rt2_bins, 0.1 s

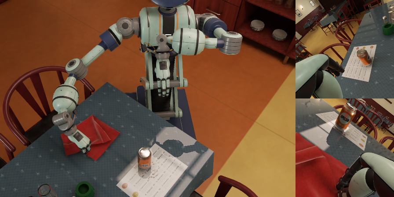R 603 -473 21, -2 0 -100, 67 74 -1, 0, tips 16 38 126, 25 49 125, 8 49 127, -10 40 64. L 445 -85 286, 0 0 -100, -100 0 0, 96, tips 15 12 123, 21 -106 124, 4 -106 125, -13 -107 122. Camera 1411 -251 1384, -63 7 -78, 10 99 1

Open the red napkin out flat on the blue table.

0 128 128 128 128 128 128 255 128 128 128 128 128 128 128 128 128 128 128 126 128 128 128 128 128 128 0 128 128 128 128 128 128 128 128 128 128 128 128
